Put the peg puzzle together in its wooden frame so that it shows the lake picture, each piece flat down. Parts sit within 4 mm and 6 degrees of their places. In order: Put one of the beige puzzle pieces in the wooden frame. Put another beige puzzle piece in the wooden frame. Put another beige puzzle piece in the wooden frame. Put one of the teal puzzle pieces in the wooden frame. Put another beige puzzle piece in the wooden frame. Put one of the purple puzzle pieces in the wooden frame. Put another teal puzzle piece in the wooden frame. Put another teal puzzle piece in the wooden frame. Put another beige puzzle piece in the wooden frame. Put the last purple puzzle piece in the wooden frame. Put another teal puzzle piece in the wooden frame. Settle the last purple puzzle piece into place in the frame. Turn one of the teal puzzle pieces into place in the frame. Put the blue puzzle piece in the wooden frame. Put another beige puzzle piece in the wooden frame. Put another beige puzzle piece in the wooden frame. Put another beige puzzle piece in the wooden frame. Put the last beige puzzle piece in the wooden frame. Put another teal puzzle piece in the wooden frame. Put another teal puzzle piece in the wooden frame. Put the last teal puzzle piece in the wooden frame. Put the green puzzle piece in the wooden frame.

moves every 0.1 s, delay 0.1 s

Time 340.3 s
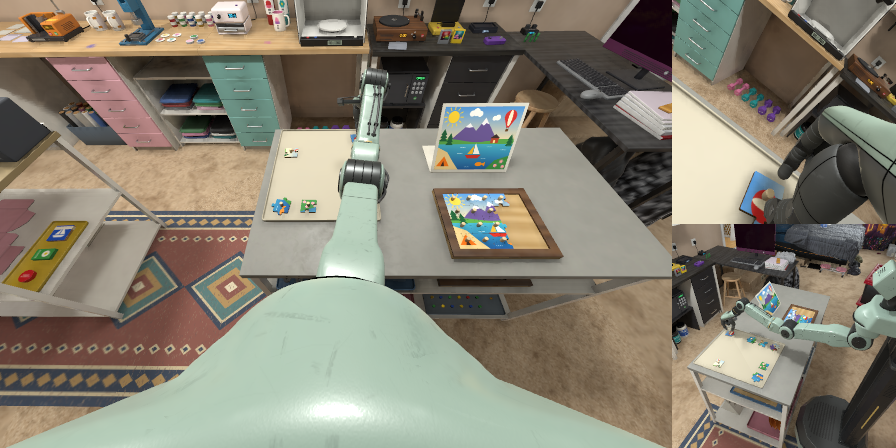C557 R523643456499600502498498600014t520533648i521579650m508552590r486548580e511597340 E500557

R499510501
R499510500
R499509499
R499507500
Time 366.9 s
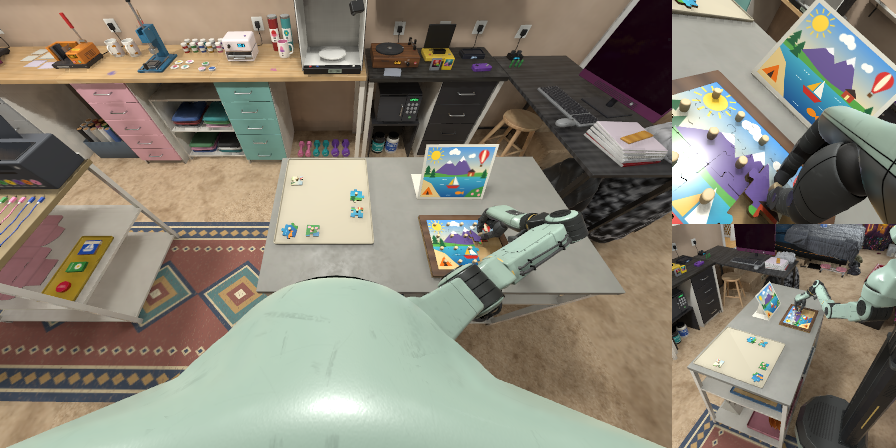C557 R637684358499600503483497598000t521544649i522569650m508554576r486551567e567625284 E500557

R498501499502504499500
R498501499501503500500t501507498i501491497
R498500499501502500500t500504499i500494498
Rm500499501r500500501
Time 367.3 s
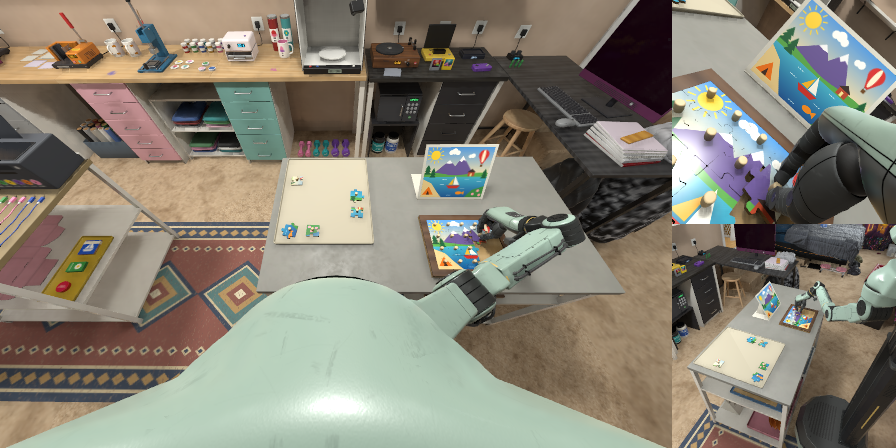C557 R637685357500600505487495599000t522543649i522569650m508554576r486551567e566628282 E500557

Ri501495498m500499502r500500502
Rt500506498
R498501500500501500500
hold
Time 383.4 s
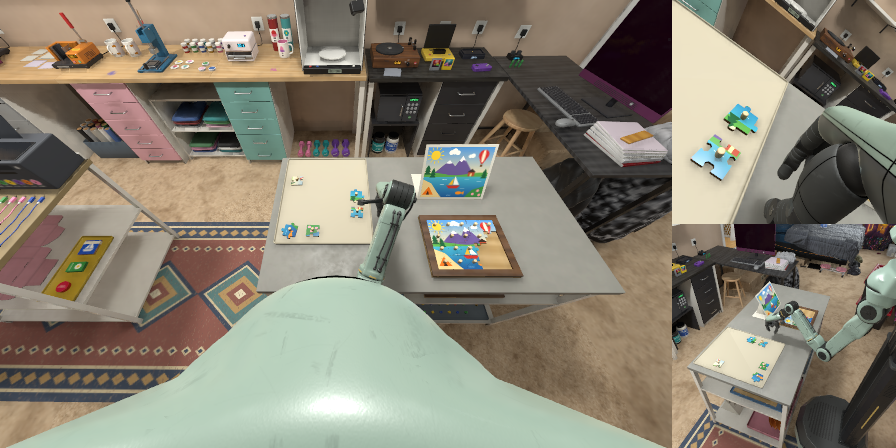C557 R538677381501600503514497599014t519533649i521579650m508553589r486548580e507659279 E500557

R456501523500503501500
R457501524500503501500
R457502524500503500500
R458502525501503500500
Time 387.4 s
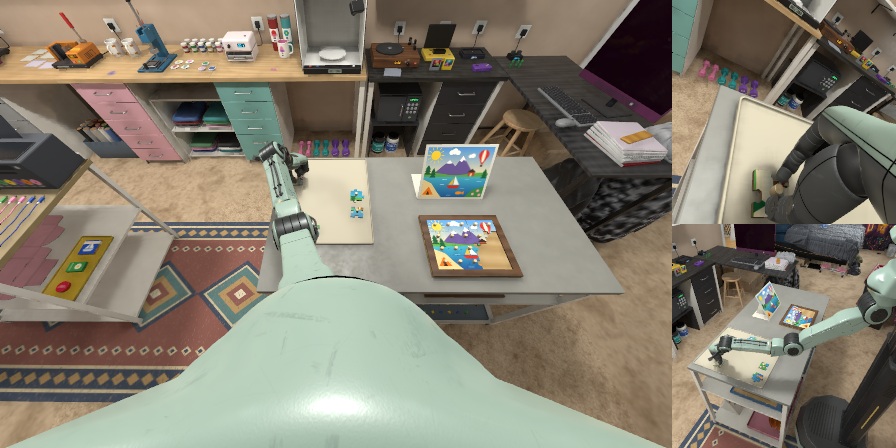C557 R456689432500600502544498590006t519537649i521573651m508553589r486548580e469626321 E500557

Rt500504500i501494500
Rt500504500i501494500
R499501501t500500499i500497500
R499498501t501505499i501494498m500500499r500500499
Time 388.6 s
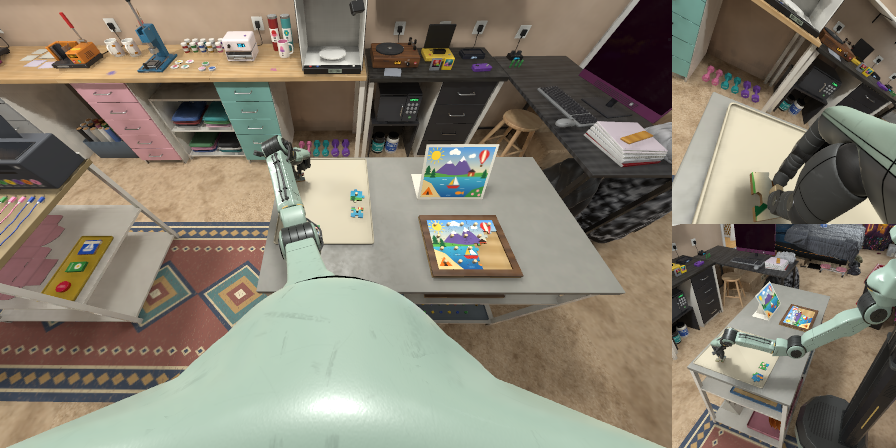C557 R463679427500600502537498593000t519542648i523566650m508553581r486549572e476636314 E500557

R534498471499495500500
R536499471499495500500m500500497r500501497
R536499471499496500500m500501497
R537499471499496500500
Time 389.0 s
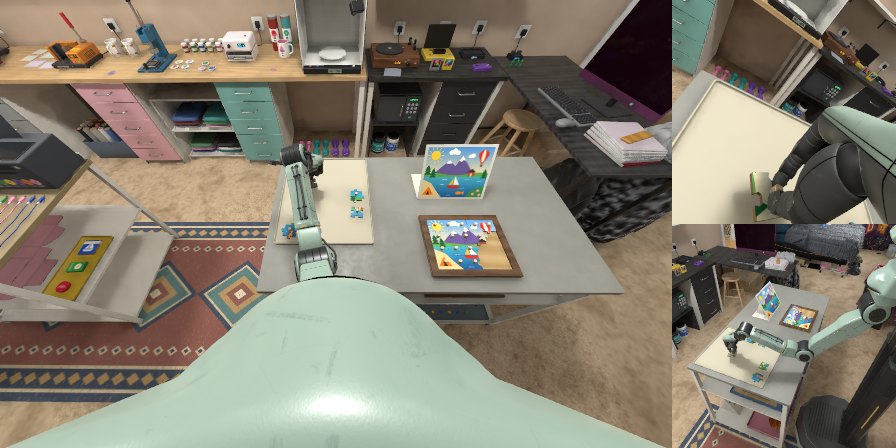C557 R478678415500600503530498595000t519542648i523566650m508553577r486550569e485647302 E500557

R538500471499496499500r500501499
R539500472499496499500
R538501472499497500500
R538501473499497500500
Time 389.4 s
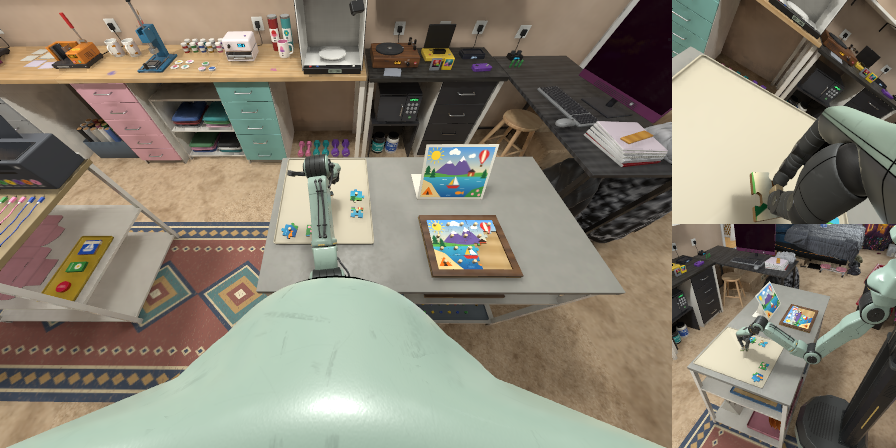C557 R495677402500600503524497597000t519542648i523566650m508554576r486551568e494655292 E500557

R539501473499497500500
R539501473499497500500
R538501473499497500500
R538501474499496499500t503513496i501488496
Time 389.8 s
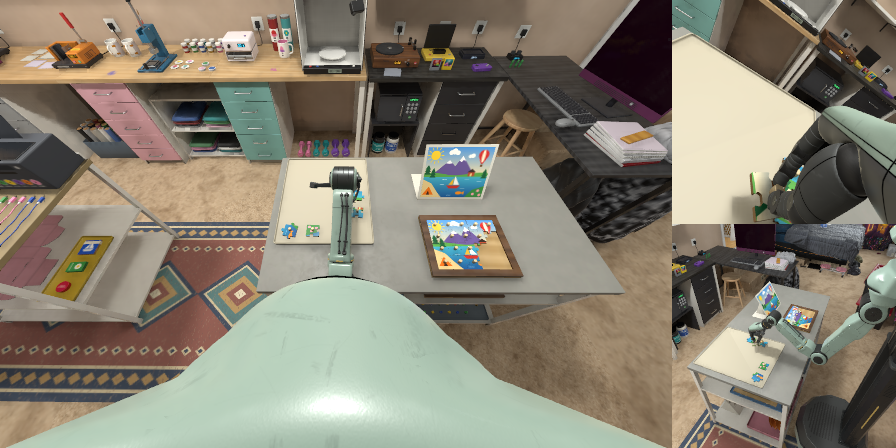C557 R512676390499600502520498598000t519542648i523566650m508554576r486551568e500659282 E500557

R539500474500496499500
R539500473499497500500
R539500474499497500500
R540501475499497500500
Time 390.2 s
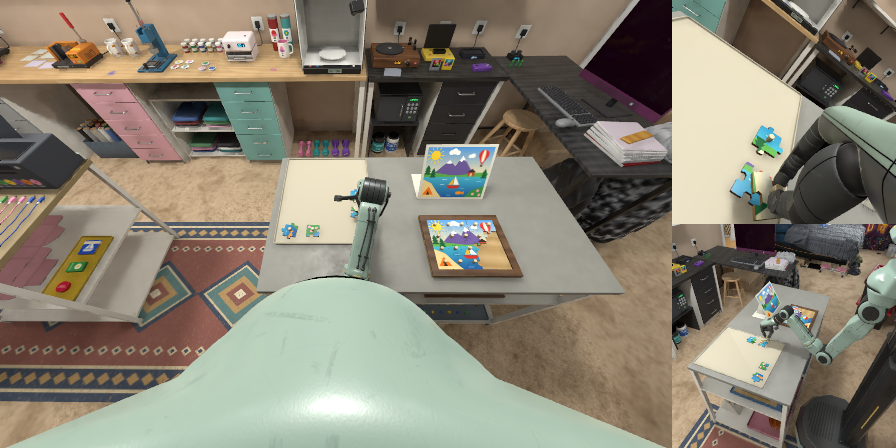C557 R530676379499600502514498599000t519542648i522567650m508554576r486551568e506661275 E500557

R540501476499496500500
R540501477500496499500
R541502478500496499500
R541502479499496500500
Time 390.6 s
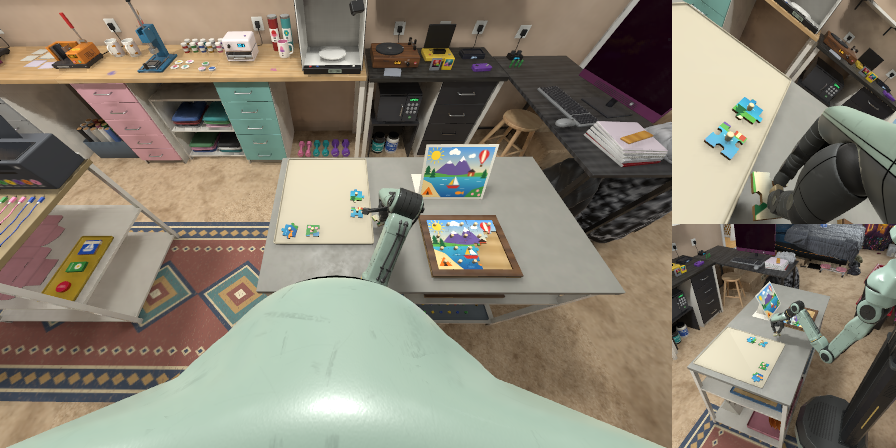C557 R548676368499600503508497600000t519542648i522567650m508554576r486551568e512661271 E500557

R543501481499496500500
R544501482499496499500
R544501482499497499500
R543501483500497500500
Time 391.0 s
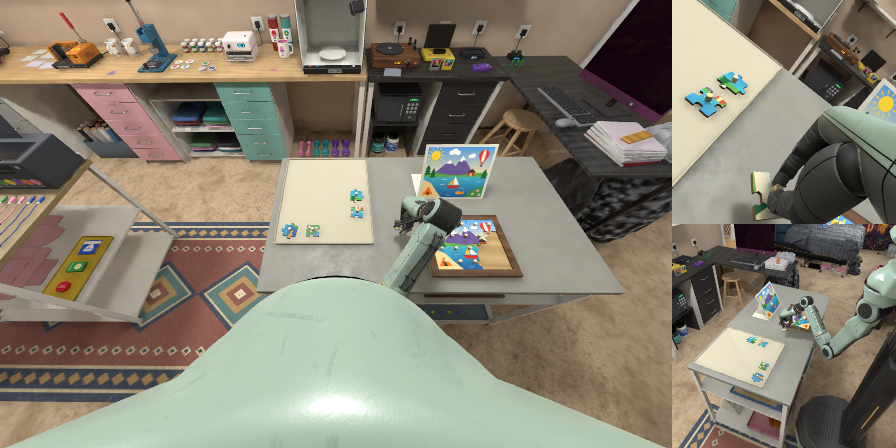C557 R568676360499600502502498600000t520542648i522567650m508554576r486551568e520659272 E500557

R543500485500497500500
R544500486499497499500
R545500486499497499500
R545501485500497499500
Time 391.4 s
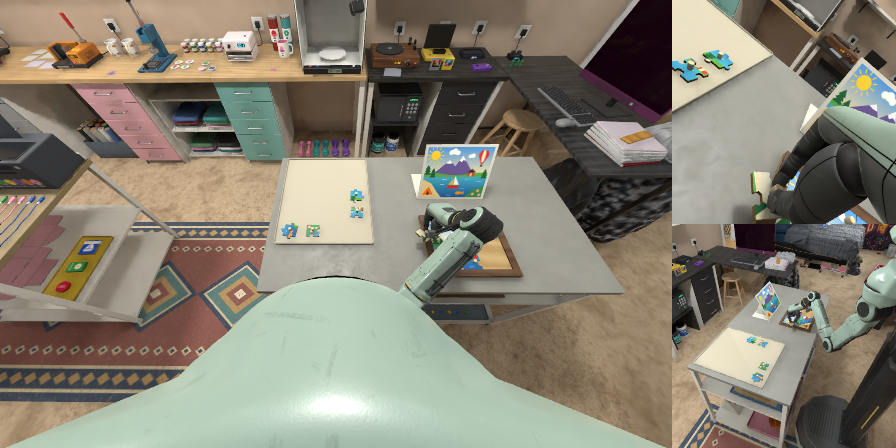C557 R588676353499600502497498600000t520542648i522567650m508554576r486551568e532655273 E500557

R545502486500497499500
R545502486500497500500
R545501486500496500500
R544501486500496499500
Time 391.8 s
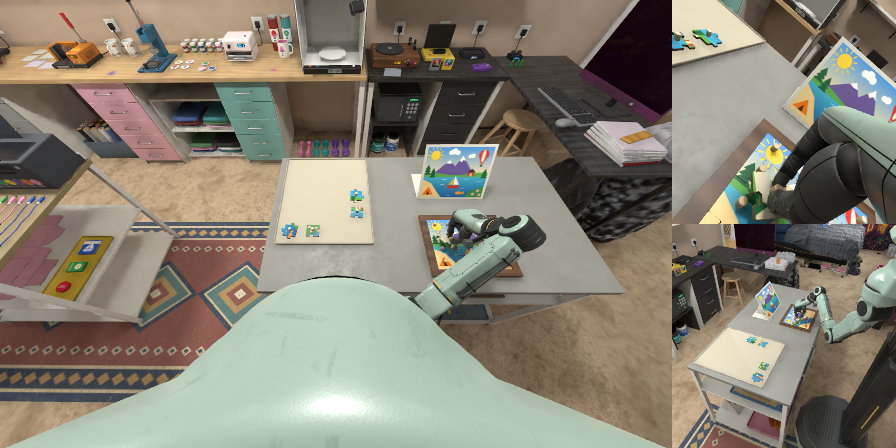C557 R608677347498600502491498600000t520542648i522567650m508554576r486551568e546648274 E500557

R544501485500497499500
R543501486500497499500
R542502487500496499500
R536503489500496499500
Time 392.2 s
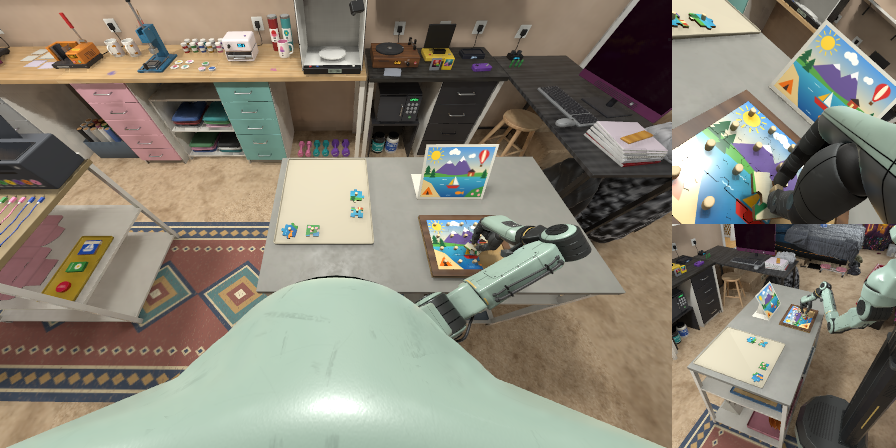C557 R628677341498600502485498599000t520542648i522567650m508554576r486551568e560637274 E500557

R529503491500496499500
R522503493500496499500
R516503495500496499500
R509506496500496499500
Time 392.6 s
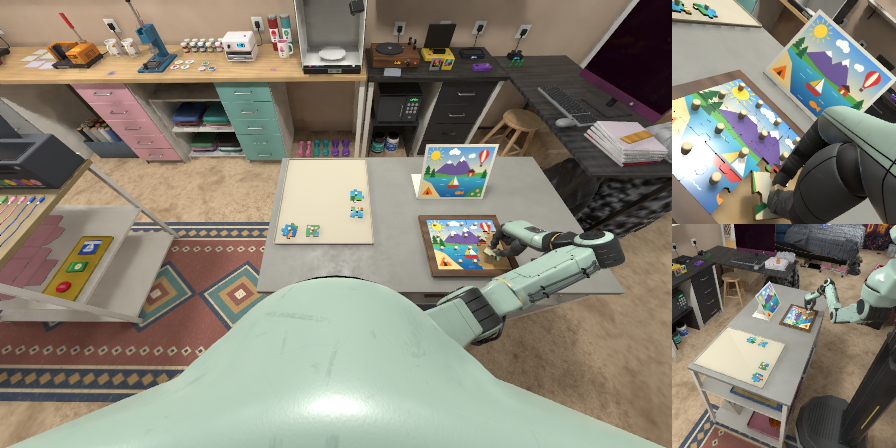C557 R641679338498600502479498598000t520542648i522567650m508554576r486551568e570627274 E500557

R502508498
R498509500
R498507500
R498506500500500499500
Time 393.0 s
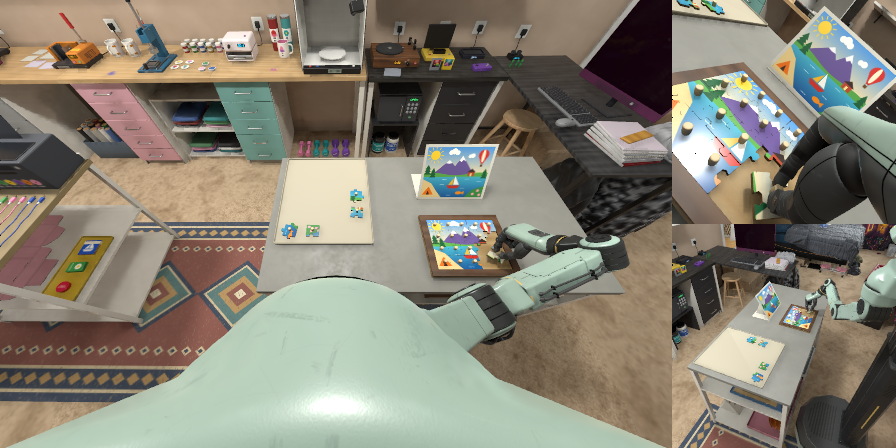C557 R643682337498600502476498597000t520542648i522567650m508554576r486551568e571626274 E500557

R498505500
R497503500
hold
hold
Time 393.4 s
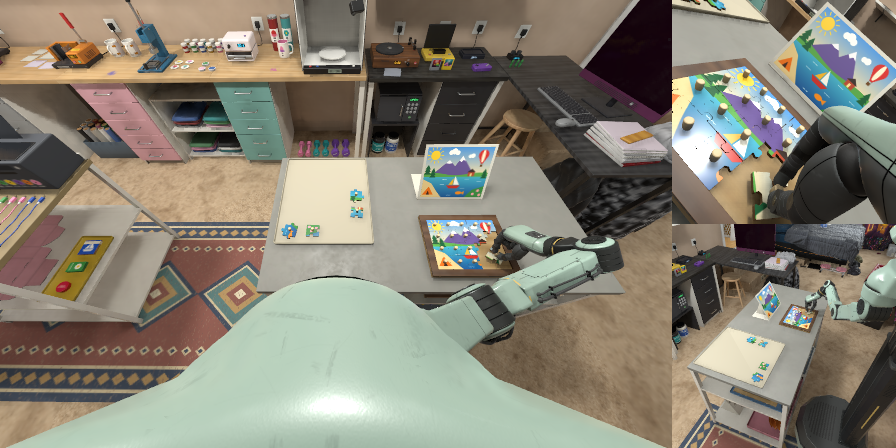C557 R643684337499600502476498597000t520542648i522567650m508554576r486551568e571626274 E500557

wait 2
R498499499
hold
R497499499
hold
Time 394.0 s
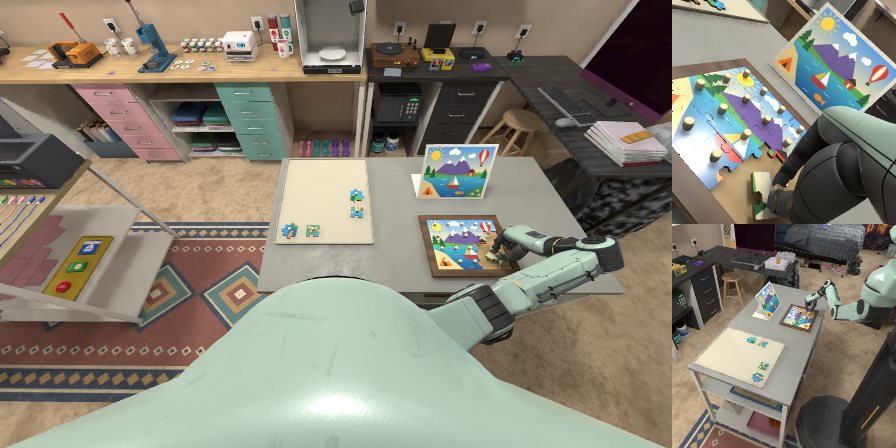C557 R643684337499600502476498597000t520542648i522567650m508554576r486551568e571627274 E500557

hold
hold
R498501499501500500500
R498502499502500501500
R498503498502500502500
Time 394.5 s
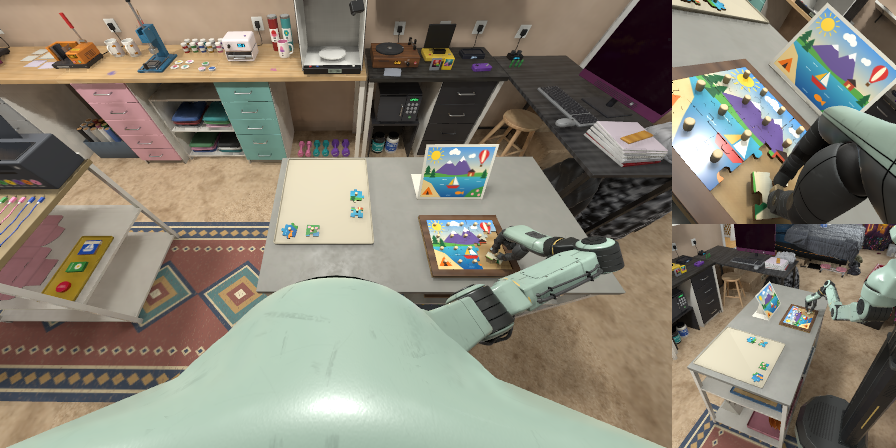C557 R643684337499600503476497597000t520542648i522567650m508554576r486551568e571627274 E500557

R498503499503500502500
R498504499503500501500
R498503499502500500500
R498503499
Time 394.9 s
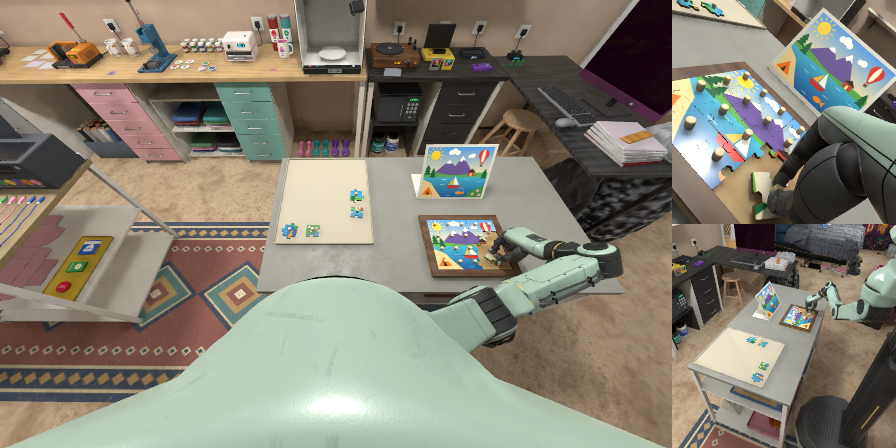C557 R643686337496600507476493597000t520542648i522567650m508554576r486551568e572626273 E500557

hold
R497502499
hold
R497501500
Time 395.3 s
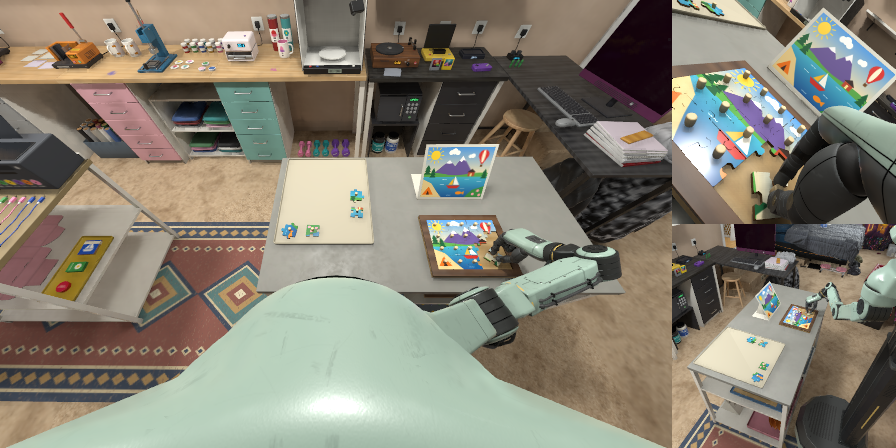C557 R643687336496600507476492597000t520542648i522567650m508554576r486551568e572626273 E500557

hold
R498501500t503512497i502487496
hold
R497500500
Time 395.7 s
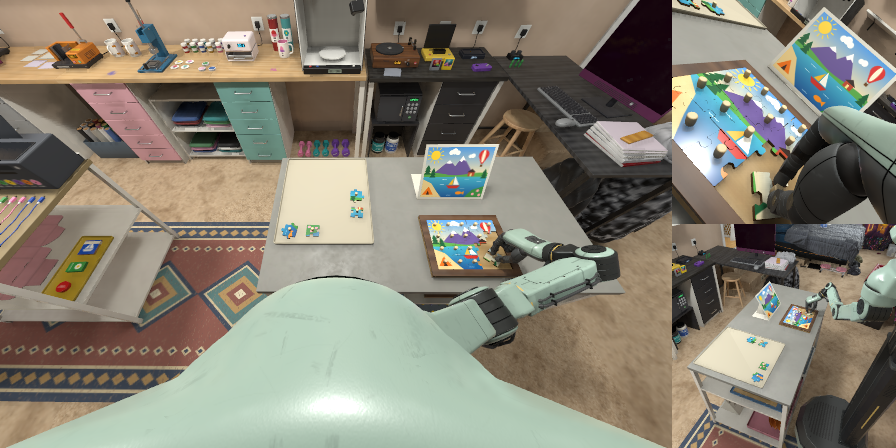C557 R643687337496600507476492597000t520542648i522567651m508554576r486551568e572626273 E500557

R497500499
hold
hold
hold
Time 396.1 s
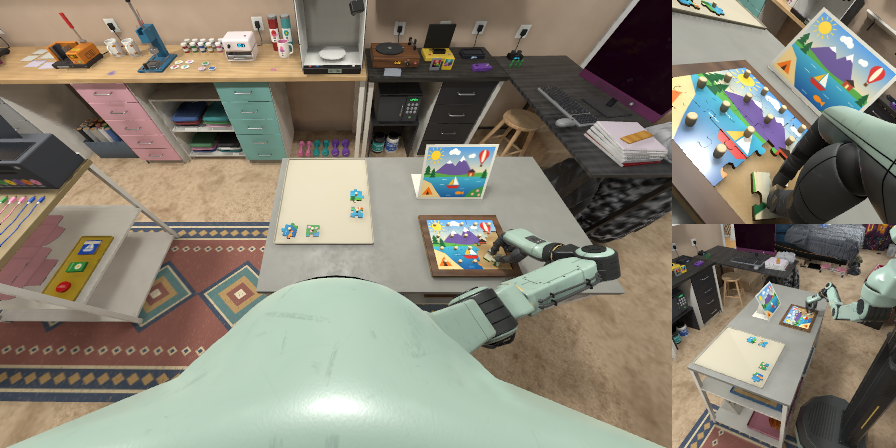C557 R643687336496600507476492597000t520541649i522567651m508554576r486551568e572626273 E500557

hold
hold
Rt501506499i501494498
Rt500499500i500501500
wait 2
Rt500499500i500501500
hold
Rt500495500i499506500m500500501r500499501
Rt500491500i498511499m500499506r500498506
Rm500499505r500497508
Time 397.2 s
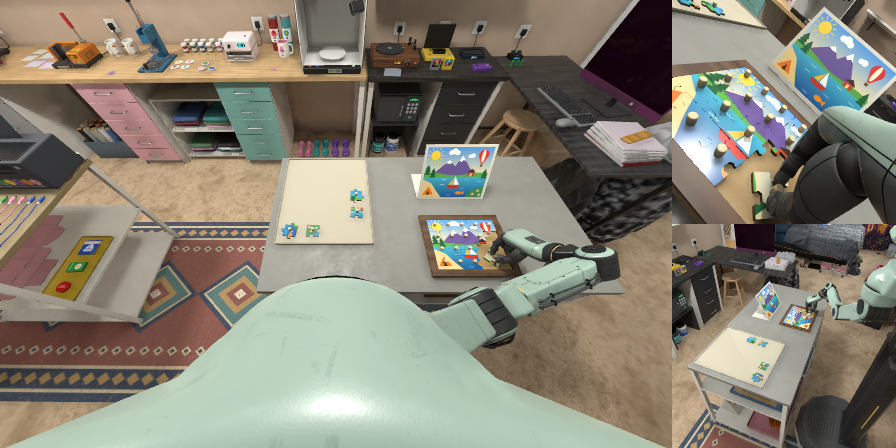C557 R643687336496600507476492597006t520537649i521572651m508554576r486551568e572626273 E500557

Rm500499508r500498508
Ri500502500m500501505r500500506
Rm500501505r500500504
Ri500499500m500500503
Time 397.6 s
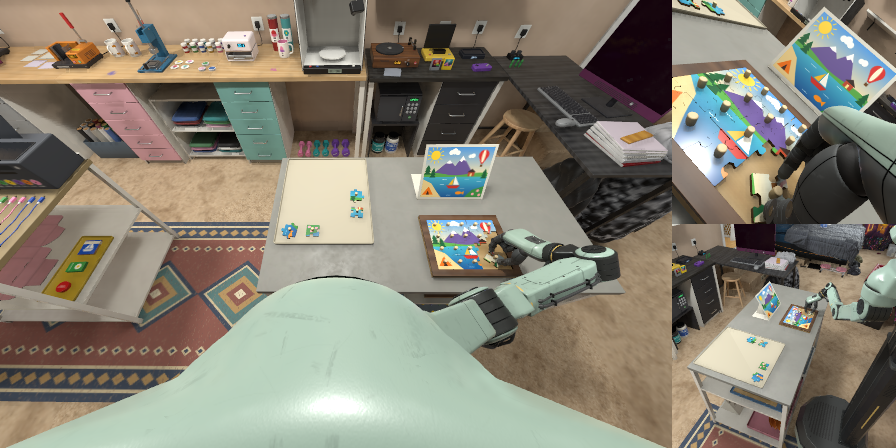C557 R643687336496600507476492597016t519531649i520580650m508553585r486548578e572626273 E500557

Rm500500503
hold
Rm500500502
R498499500
hold
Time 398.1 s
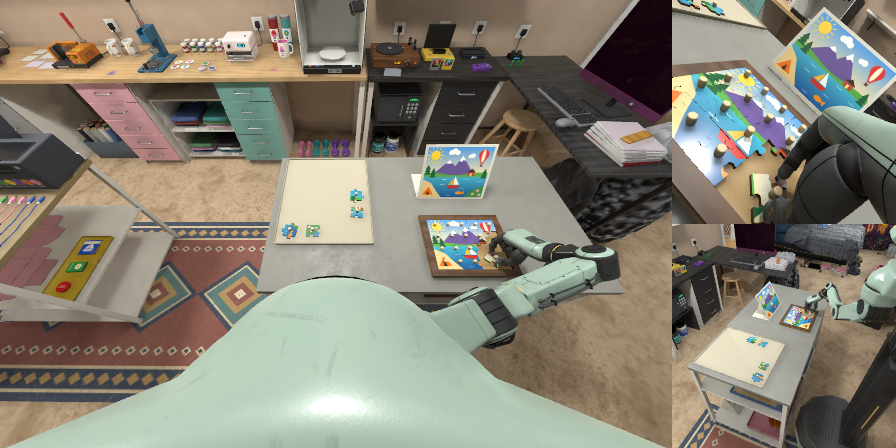C557 R643687336496600507476492597016t519531649i520579650m508553589r487548579e572626273 E500557

Rt500501500m500500501
R497499500500502500500t500502500
R497497500500503500500
R498497499500503500500
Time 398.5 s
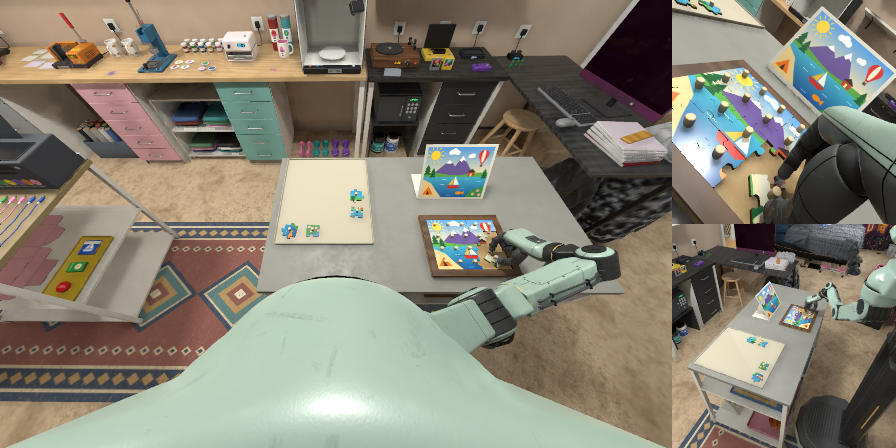C557 R643686337496600507478492597014t520532649i520579650m508553589r487548579e571627272 E500557

R498497499500504500500
R498496500500506500500
R498495500500507500500
R498495500500509500500
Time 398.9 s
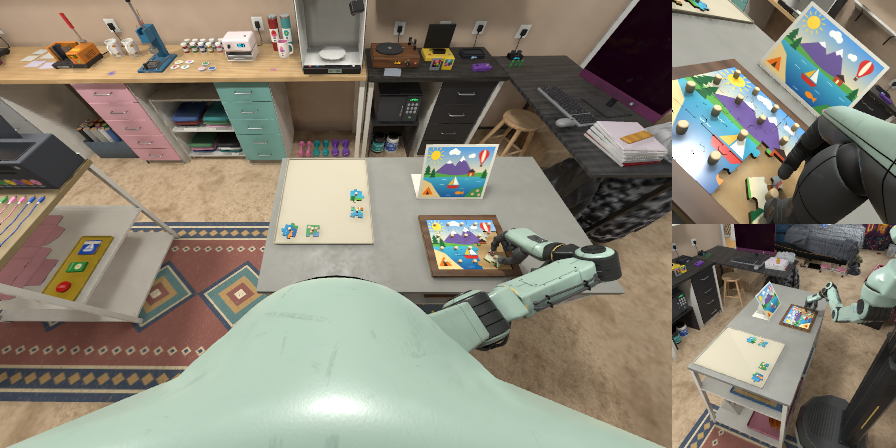C557 R643684336497600507486492599014t520533649i520579650m508553589r487548579e569630272 E500557

R498495500500512500500
R498496500499515500500
R498498500499517499500
R498498500499518499500
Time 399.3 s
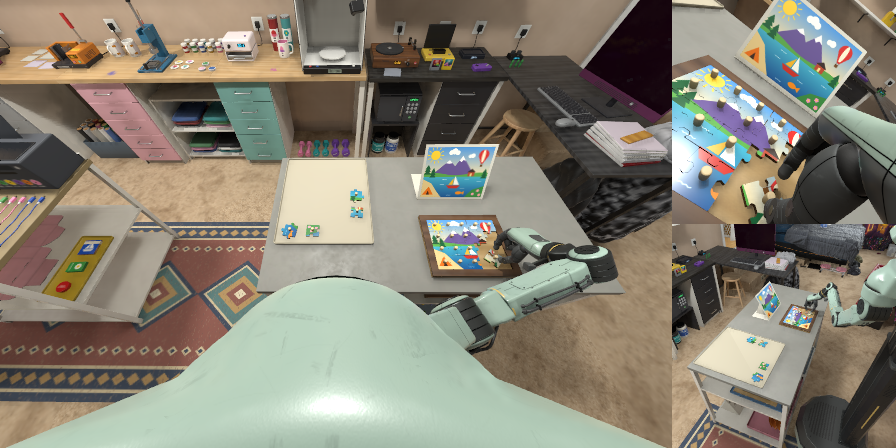C557 R644683336499600507509493599014t520533649i520579650m508553589r487548579e563637270 E500557

R498498500499518500500
R498498500500518500500
R498499500500518500500
R498499500499518500500
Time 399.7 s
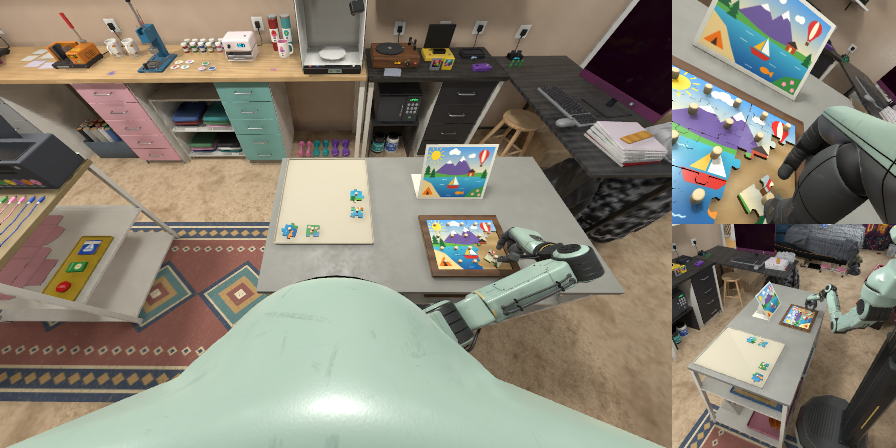C557 R644682335500600506536494593014t520533649i520579650m508553589r487548579e555643269 E500557

R499499501499518500500
R499500501499517499500
R498501500499517499500
R498500500499518500500
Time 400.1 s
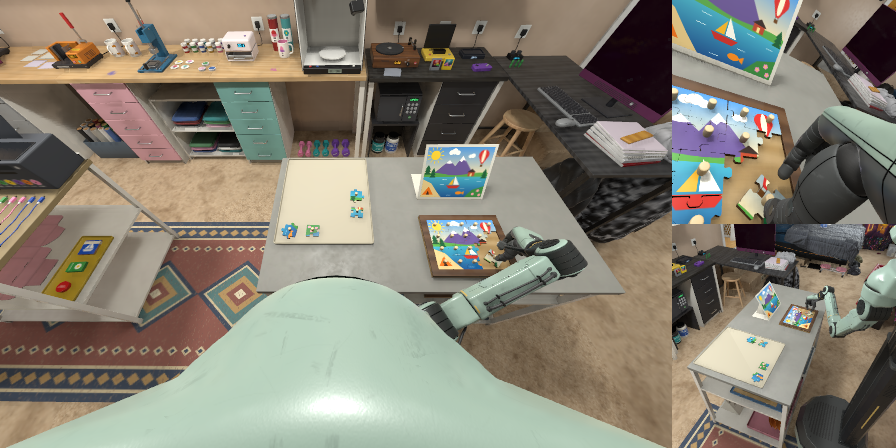C557 R644681334502600505560495580014t520533649i520579650m508553589r487548579e550647270 E500557

R498501500499518500500
R499501500499518500500
R499502500499518500500
R499502500499518500500
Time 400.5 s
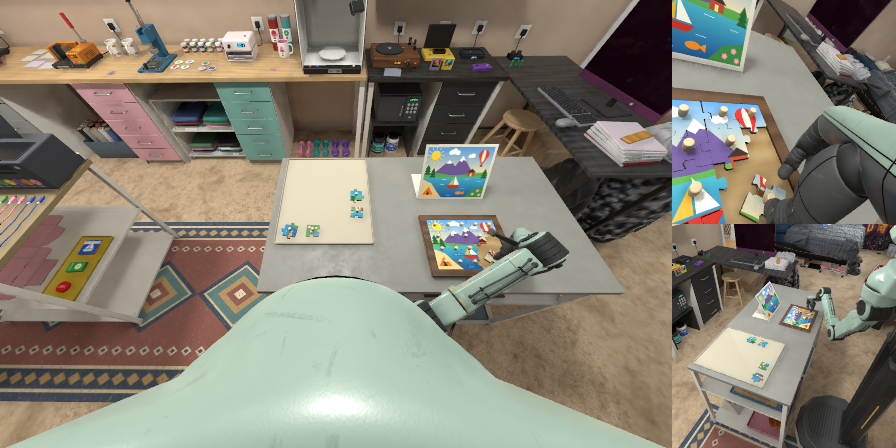C557 R644682333502600504580496560014t520533649i520579650m508553589r487548579e545649271 E500557

R499503500499518500500
R499502500499518500500
R499503501499518500500
R499503501499517500500
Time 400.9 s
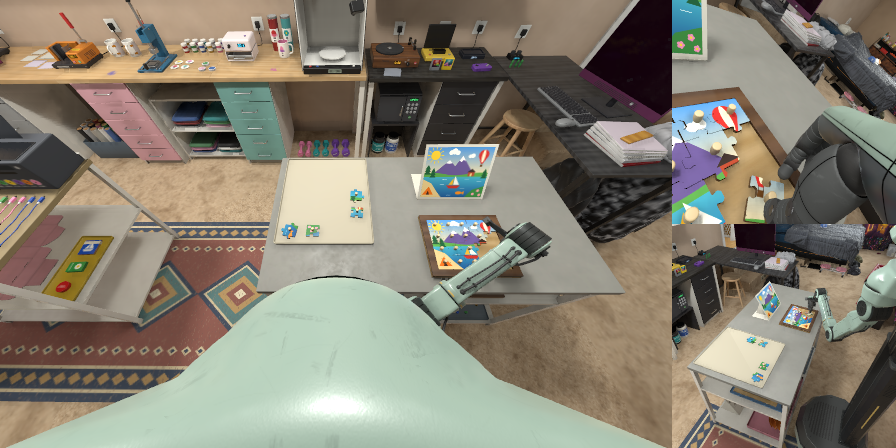C557 R644683332502600502594497535014t520533649i520579650m508553589r487548579e543650274 E500557

R499503500499515500500
R498504500500512500500
R498504500500510500500
R499504500499508500500
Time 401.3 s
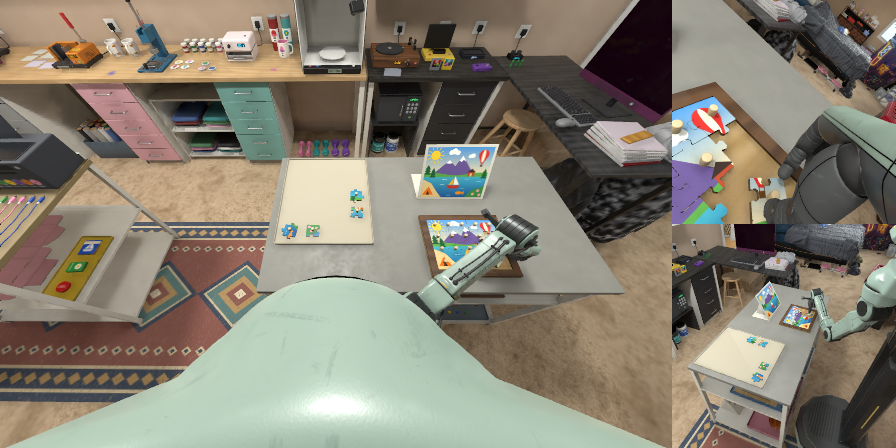C557 R643684332502600502599498516014t520533649i520579650m508553589r487548579e542649276 E500557

R499504501499506500500
R499505501500505500500
R499504500500504500500
R498503500
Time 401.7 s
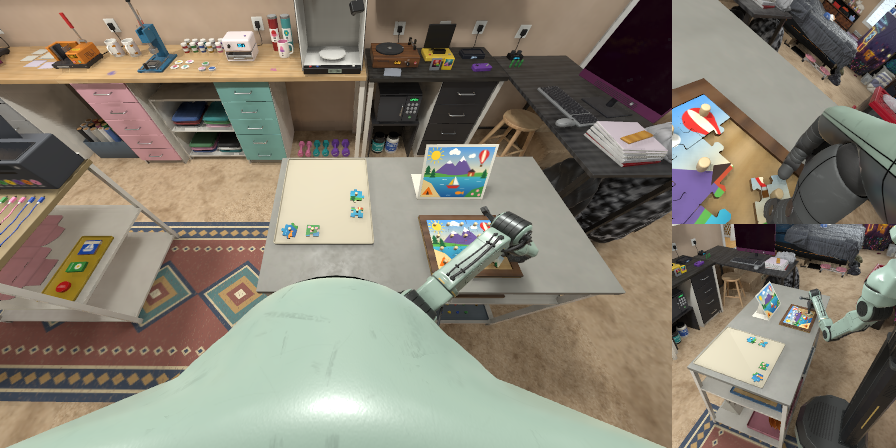C557 R643686332502600501600498508014t520533649i520579650m508553589r487548579e542649278 E500557

R498502500500502500500
R499503500
R499502500500501500500
hold
